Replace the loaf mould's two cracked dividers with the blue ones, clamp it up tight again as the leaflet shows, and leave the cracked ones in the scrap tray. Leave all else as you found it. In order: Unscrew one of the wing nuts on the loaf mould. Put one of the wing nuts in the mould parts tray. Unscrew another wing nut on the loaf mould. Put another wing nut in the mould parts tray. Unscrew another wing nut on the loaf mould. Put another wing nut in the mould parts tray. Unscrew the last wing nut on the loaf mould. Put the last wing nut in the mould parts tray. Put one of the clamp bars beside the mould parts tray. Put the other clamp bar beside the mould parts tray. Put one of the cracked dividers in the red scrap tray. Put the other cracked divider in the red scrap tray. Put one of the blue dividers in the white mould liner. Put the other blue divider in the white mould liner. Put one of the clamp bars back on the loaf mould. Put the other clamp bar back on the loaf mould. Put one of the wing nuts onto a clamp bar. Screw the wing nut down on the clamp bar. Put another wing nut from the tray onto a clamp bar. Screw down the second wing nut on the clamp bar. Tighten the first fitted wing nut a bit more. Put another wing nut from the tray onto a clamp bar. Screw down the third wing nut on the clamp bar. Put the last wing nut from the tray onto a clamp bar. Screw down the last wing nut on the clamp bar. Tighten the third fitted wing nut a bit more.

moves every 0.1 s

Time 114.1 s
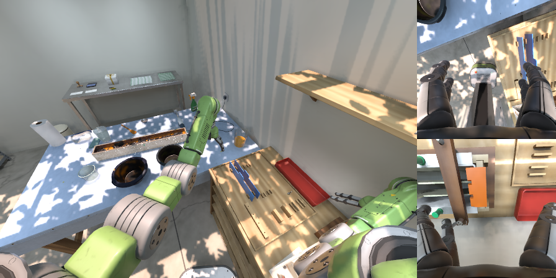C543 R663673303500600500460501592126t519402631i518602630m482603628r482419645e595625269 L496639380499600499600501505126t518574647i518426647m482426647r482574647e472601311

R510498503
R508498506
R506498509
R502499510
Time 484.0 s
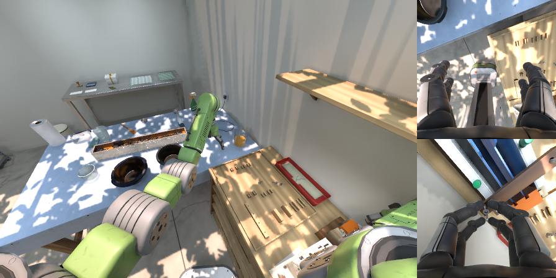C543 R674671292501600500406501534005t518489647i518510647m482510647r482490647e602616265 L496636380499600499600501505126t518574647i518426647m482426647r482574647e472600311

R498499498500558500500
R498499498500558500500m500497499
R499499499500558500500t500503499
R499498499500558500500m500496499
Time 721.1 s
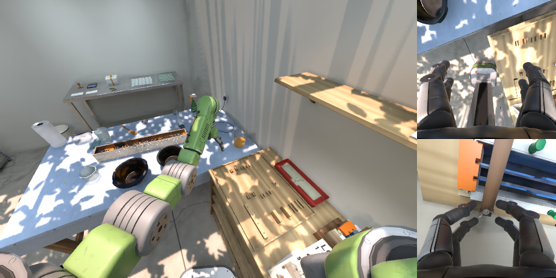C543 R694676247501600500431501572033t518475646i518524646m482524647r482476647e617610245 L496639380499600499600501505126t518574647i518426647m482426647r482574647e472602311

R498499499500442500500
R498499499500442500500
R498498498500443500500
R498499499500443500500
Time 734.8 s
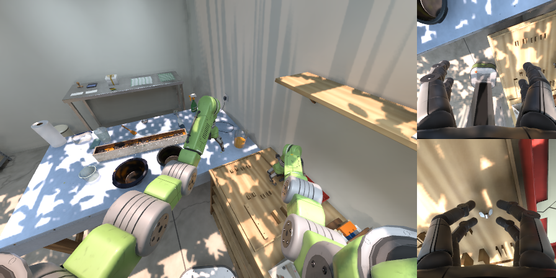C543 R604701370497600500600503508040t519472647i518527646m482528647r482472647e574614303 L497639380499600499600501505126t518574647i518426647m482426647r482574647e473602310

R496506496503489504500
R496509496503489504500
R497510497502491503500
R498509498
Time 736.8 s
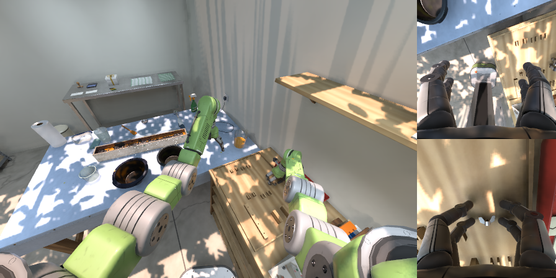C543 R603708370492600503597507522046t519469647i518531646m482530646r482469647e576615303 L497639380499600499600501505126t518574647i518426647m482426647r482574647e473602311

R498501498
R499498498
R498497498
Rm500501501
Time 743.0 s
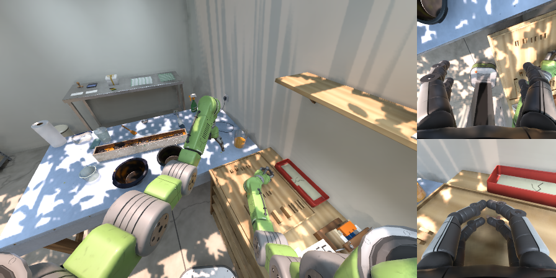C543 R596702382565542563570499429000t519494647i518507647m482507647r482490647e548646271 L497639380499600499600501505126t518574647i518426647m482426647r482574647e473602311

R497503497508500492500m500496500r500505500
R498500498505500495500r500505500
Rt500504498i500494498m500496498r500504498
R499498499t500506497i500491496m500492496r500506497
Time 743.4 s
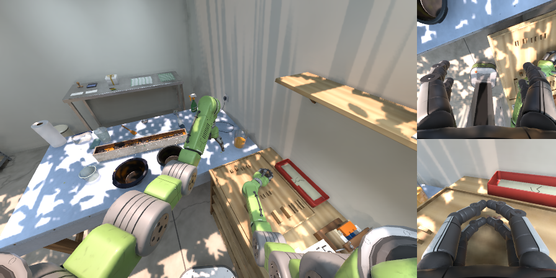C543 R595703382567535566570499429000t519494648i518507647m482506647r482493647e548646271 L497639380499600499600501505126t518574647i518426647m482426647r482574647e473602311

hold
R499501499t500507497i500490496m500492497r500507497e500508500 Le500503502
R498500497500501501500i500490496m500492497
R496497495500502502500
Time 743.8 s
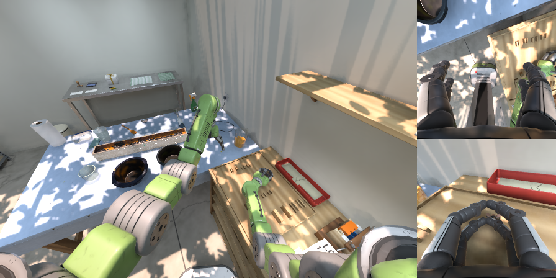C543 R595701381567536565569500428000t519495647i518506647m482505647r482493646e547647270 L497637380499600500600501505126t518574647i518426647m482426647r482574647e473601311

R495490496501504503500
R494489494501506505500
R495490495500506505500
R497494498500503503500
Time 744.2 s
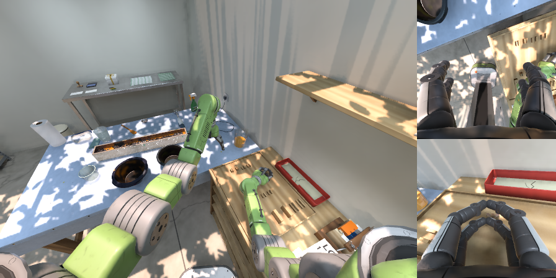C543 R593698380569539561565504424000t519495647i518506647m482505647r482493646e547647269 L497637380499600499600501505126t518574647i518426647m482426647r482574647e473601311

hold
hold
hold
R499499498
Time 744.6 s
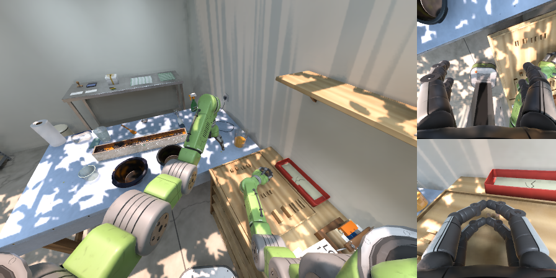C543 R593698380569540560564505423000t519495647i518506647m482505647r482493646e546647269 L497637380499600499600501505126t518574647i518426647m482426647r482574647e473601311

R499498498500502501500t500506497
R498492498501506506500t500502498i500495497m500497498r500503498
R498487499501511510500t500495499i500503498m500505499r500497499
R498487499501514512500t500491500i500508500m500510500r500493500
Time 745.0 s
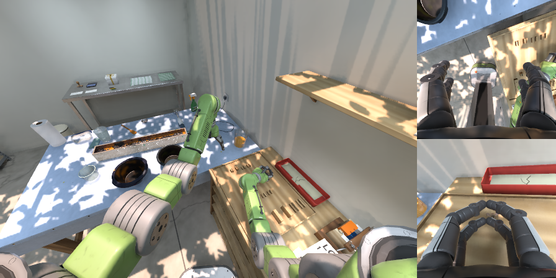C543 R593695379571546553555512417000t519492646i518507646m482507646r482491646e546646270 L497637380499600499600501505126t518574647i518426647m482426647r482574647e473601311

R498489500501514513500t500492500i500508500
R499494499500514513500m500507501
R500495500500514513500i500503500
R502497500501514513500
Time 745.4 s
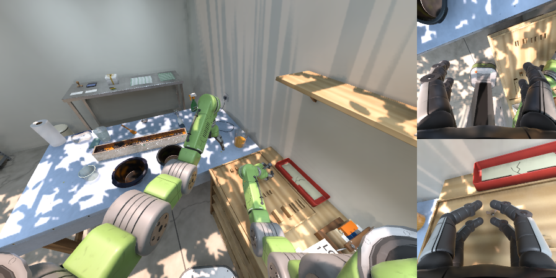C543 R593693379570559539534521408013t519485647i518514646m482515647r482486646e546643277 L497637380499600499600501505126t518574647i518426647m482426647r482574647e473601311

R503497500501514513500r500499500
R503497500501514513500
R503496501501514513500
R504497501501514514500
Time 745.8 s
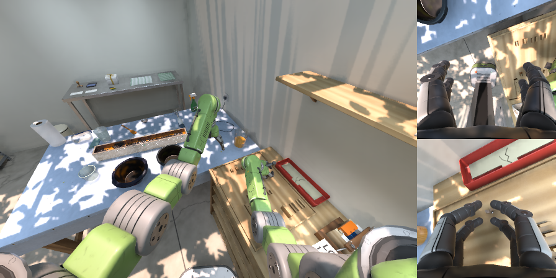C543 R595693379565571527510527404014t519485647i518515646m482515647r482485646e548638284 L497637380499600499600501505126t518574647i518426647m482426647r482574647e473601311

R505497500501514514500
R505497500501514513500
R505498500500514513500
R504498500500514513500
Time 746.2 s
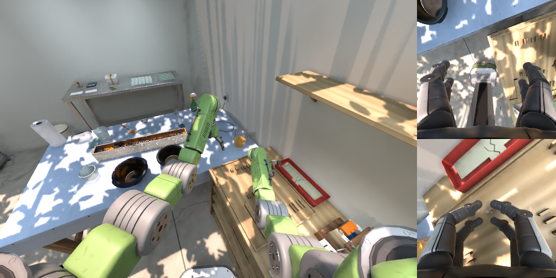C543 R597693379554583515485527405014t519485647i518515646m482515647r482485646e551633292 L497637380499600499600501505126t518574647i518426647m482426647r482574647e473601311

R504498500501514513500
R503497500501514513500
R503498500501514513500
R503499500501513513500
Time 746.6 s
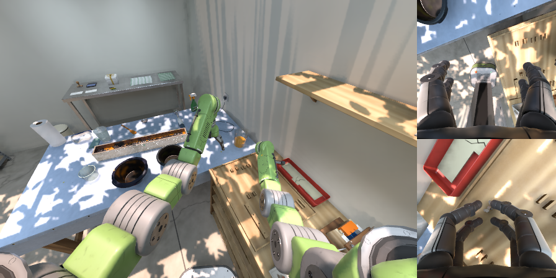C543 R598693380540591507462524411014t519485647i518515646m482515647r482485646e556627299 L497637380499600499600501505126t518574647i518426647m482426647r482574647e473601311

R503500500501514513500
R503500500501514514500
R503501500501514514500
R503503499501513513500
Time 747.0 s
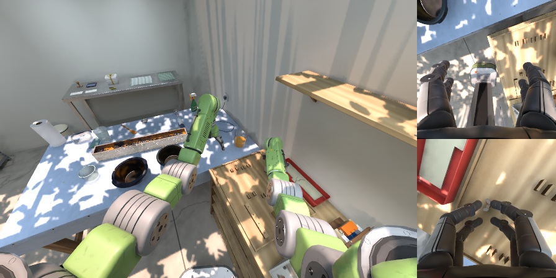C543 R599694380525597502443516420014t519485647i518515646m482515647r482485646e563620305 L497637380499600499600501505126t518574647i518426647m482426647r482574647e473601311

R502504500502513513500
R501504499502514513500
R501504499501513512500
R501503499501510510500
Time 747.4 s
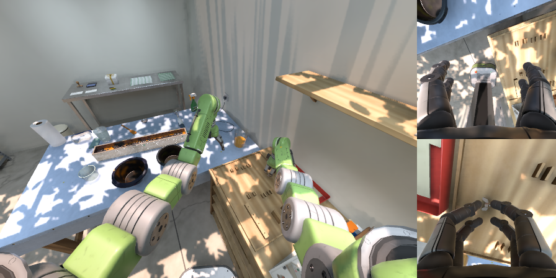C543 R600698381505600500425504434014t519485647i518515646m482515647r482485646e569612310 L497637380499600500600501505126t518574647i518426647m482426647r482574647e473601311

R500500498501508507500
R499499497501504504500
hold
hold
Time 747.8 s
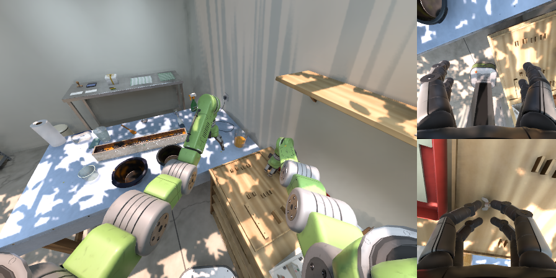C543 R600698381500600501422501438014t519485647i518515646m482515647r482485646e573605313 L497637380499600499600501505126t518574647i518426647m482426647r482574647e473601311

hold
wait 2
R498497497 L498499497
Re499505499 L498502497e500502501
Re498515496 L498506497e500506501
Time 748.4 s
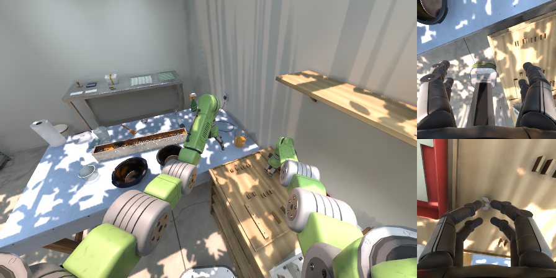C543 R600697381500600501422501438014t519485647i518515646m482515647r482485646e573606313 L496637380499600500600501505126t518574647i518426647m482426647r482574647e473601311

Re497521494 L498509496e500509501
R498496497e498520495 L498511497e500511501
Re498520496 L498514497e500514501
Re499520498 L498516497e500517501
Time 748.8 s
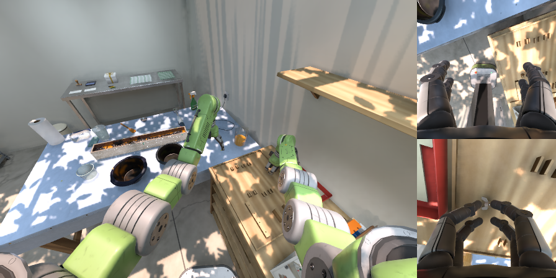C543 R600692381500600501422501438014t519485647i518515646m482515647r482485646e572610310 L496637380499600499600501505126t518574647i518426647m482426647r482574647e473601311

Re499519499 L499517497e500518501
Re500519500 L499519497e500520501
Re500517501 L498520497e500520501
Re500516502 L498520497e500520500
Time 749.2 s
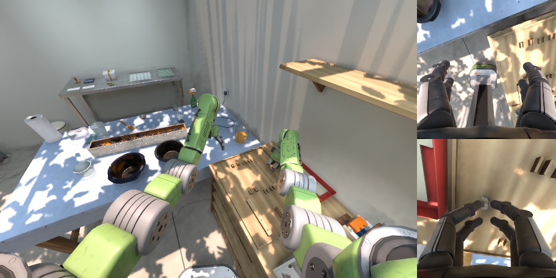C543 R600683381500600501422501438014t519485647i518515646m482515647r482485646e571611308 L497637380499600499600501505126t518574647i518426647m482426647r482574647e473601311

R499498498e501515502 L498519497e500519500
Re501513503 L498518497e500519501
Re501511503 L498517497e500517501
R499499498e501509503 L498514497e500514501
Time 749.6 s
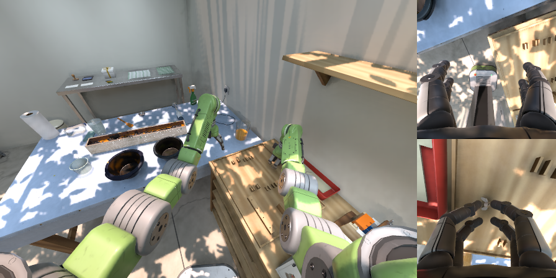C543 R600675381500600501422501438014t519485647i518515646m482515647r482485646e571610308 L497637380499600499600501505126t518574647i518426647m482426647r482574647e473601311

Re501506503 L499511497e500511500
R499500498e501504503 L499509497e500509500
L498505497
hold
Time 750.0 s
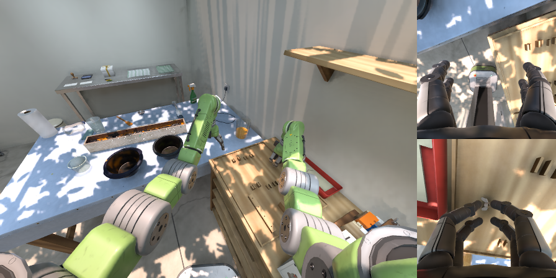C543 R600671381500600501422501438014t519485647i518515646m482515647r482485646e571608308 L497637380499600499600501505126t518574647i518426647m482426647r482574647e473601311

hold
hold
hold
R499499498500496500500t500495500i500505500m500505500r500495500
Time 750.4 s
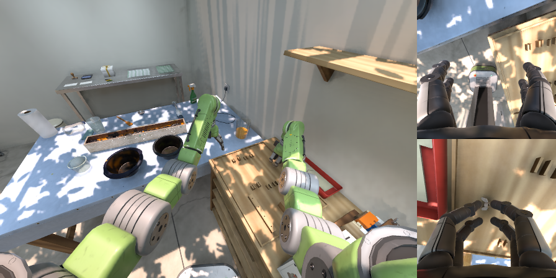C543 R600671381500600501422501437014t519485647i518515646m482515647r482485646e571608308 L497637380499600499600501505126t518574647i518426647m482426647r482574647e473601311

R499499498500492500500t500489500i500511500m500511500r500490500
R499499499500487500500t500486500i500515500m500514500r500486500
R500499499500483500500i500511500m500511500
R500499499500480500500
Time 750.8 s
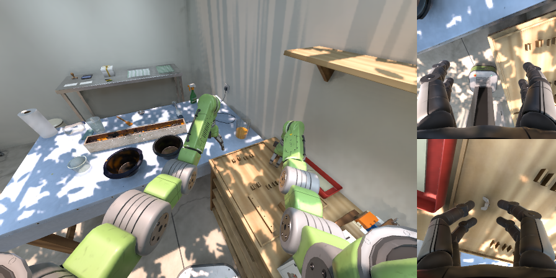C543 R600671381500600501434500425040t519472647i518528647m482527647r482473647e571607308 L497637380499600499600501505126t518574647i518426647m482426647r482574647e473601311

R500498499500480500500t500498500
R500498499500481500500i500501500
R500499499500481500500
R500500499501480500500
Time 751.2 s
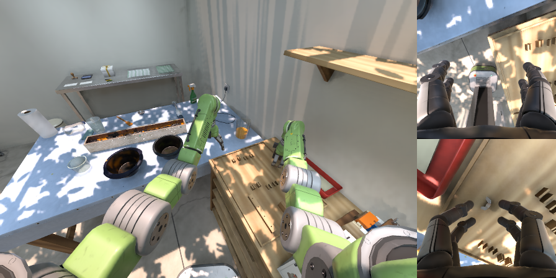C543 R600671381499600501461500408044t519470647i518530647m482530647r482470647e572606309 L497637380499600499600501505126t518574647i518426647m482426647r482574647e473601311

R500500499501480500500
R501500499500480500500
R501498500500481499500
R501499500500481500500
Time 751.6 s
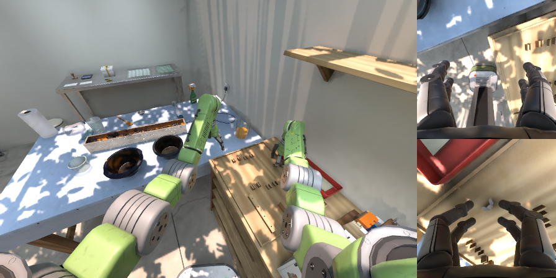C543 R601671382499600501489501401044t519470647i518530647m482530647r482470647e572604309 L496637380499600499600501505126t518574647i518426647m482426647r482574647e473601311

R500500499500480500500
R501499500501480500500
R501500499501481500500
R502500500500481500500
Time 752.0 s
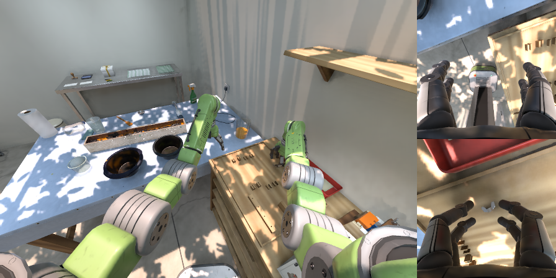C543 R602672383499600501517501402044t519470647i518530647m482530647r482470647e573603310 L497637380499600499600501505126t518574647i518426647m482426647r482574647e473601311

R502501500500481500500
R502501501500481500500
R502502500500480500500
R502502500501480500500
